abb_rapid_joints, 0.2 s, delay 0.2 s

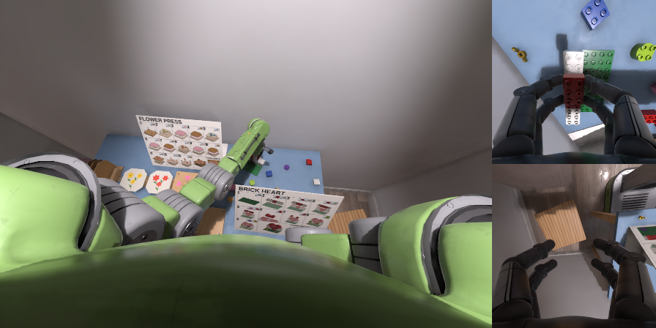R joints 87 -23 79 55 123 143 -49, 102 -589 1031, -1 0 -100, 6 100 0, 57, tips 18 -36 147, 18 37 146, -18 36 146, -18 -37 146. L joints -24 15 27 41 31 -100 30, 521 -2 846, 0 0 -100, -90 43 0, 25, tips 18 20 146, 18 -21 146, -18 -21 146, -18 20 146. Torso joints 845. Base. Camera 92 4 1669, 41 5 -91, 11 -99 0
T_ROB_R: MoveAbsJ [86.7,-23.3,78.7,55.0,123.4,143.0,-49.4], vmax, fine, tool0;
T_ROB_R: g_MoveTo 57.0;
T_ROB_R: Set_thumb [17.9,-36.3,146.5];
T_ROB_R: Set_index [18.4,36.7,146.3];
T_ROB_R: Set_middle [-18.4,36.5,146.3];
T_ROB_R: Set_ring [-18.4,-36.9,146.0];
T_ROB_L: MoveAbsJ [-24.3,15.1,27.3,41.0,31.0,-100.5,29.7], vmax, fine, tool0;
T_ROB_L: g_MoveTo 25.0;
T_ROB_L: Set_thumb [18.5,19.8,145.8];
T_ROB_L: Set_index [18.4,-21.2,145.9];
T_ROB_L: Set_middle [-18.4,-20.7,145.6];
T_ROB_L: Set_ring [-18.4,20.4,145.6];
Set_torso [845.3];
Set_base [0.0,0.0,0.0];

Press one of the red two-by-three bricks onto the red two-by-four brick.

T_ROB_R: MoveAbsJ [86.7,-23.2,78.6,55.0,123.4,143.0,-49.3], vmax, fine, tool0;
T_ROB_R: g_MoveTo 57.4;
T_ROB_R: Set_thumb [18.0,-35.7,146.5];
T_ROB_R: Set_index [18.4,37.0,146.4];
T_ROB_R: Set_middle [-18.4,36.8,146.4];
T_ROB_R: Set_ring [-18.4,-38.0,146.0];
T_ROB_L: MoveAbsJ [-24.4,15.4,26.8,40.8,31.1,-99.6,28.8], vmax, fine, tool0;
T_ROB_L: g_MoveTo 10.5;
T_ROB_L: Set_thumb [18.5,-4.4,134.2];
T_ROB_L: Set_index [18.4,13.9,128.1];
T_ROB_L: Set_middle [-18.4,12.8,128.8];
T_ROB_L: Set_ring [-18.4,-12.7,129.0];
Set_base [0.1,0.0,0.0];
